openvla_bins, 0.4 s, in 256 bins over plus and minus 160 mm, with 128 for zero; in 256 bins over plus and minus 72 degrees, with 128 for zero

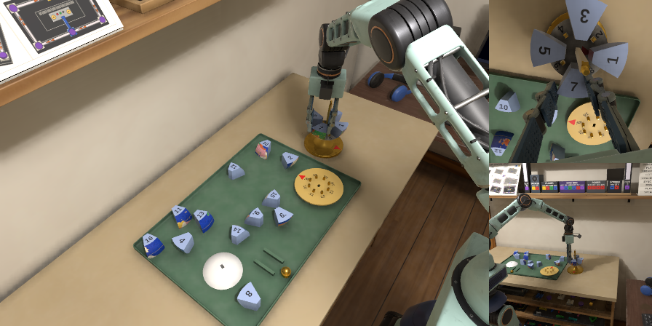R 231 -115 1048, 2 71 71, 98 14 -17, 43. Base. Camera 791, -3 -70 -72

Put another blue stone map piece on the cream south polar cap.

128 128 127 128 128 128 101 128 128 128
